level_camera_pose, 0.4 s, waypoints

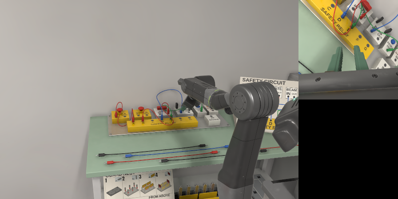R 186 547 1127, -24 76 60, 49 -44 75, 23. Base. Camera 1575, 1 41 91, 100 -2 0
R546637532476576560549456575023 B500500500

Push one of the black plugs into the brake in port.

R550646525503591542524459588023
